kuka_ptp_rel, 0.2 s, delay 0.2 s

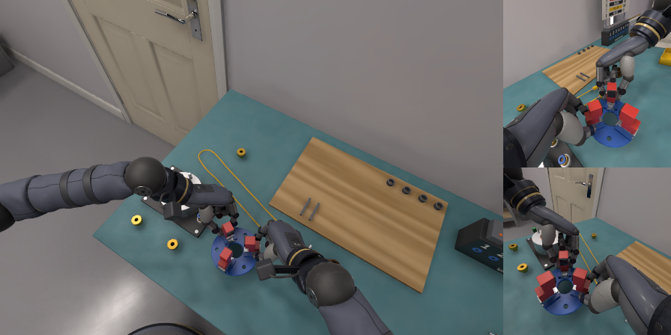R joints 77 83 -90 122 88 -35 33, 455 -246 76, -11 47 -88, 98 21 -1, 5, tips 15 32 124, 16 60 126, 6 45 63, -10 42 56, -22 42 51. L joints 67 10 -73 87 74 -57 32, 482 -168 74, -35 -31 -88, -67 74 1, 5, tips 16 -33 124, 17 -60 126, 7 -45 63, -10 -42 56, -22 -42 51. Torso joints 661. Camera 283 -260 703, 51 10 -86, 23 -97 2

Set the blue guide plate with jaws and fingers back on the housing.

R: PTP_REL {A1 5.71, A2 -5.69, A3 -1.26, A4 -0.95, A5 -2.55, A6 -3.58, A7 7.42}
R: GRIP(0.0)
L: PTP_REL {A1 1.92, A2 2.81, A3 2.67, A4 -0.81, A5 4.34, A6 -2.80, A7 -3.70}
L: GRIP(0.0)
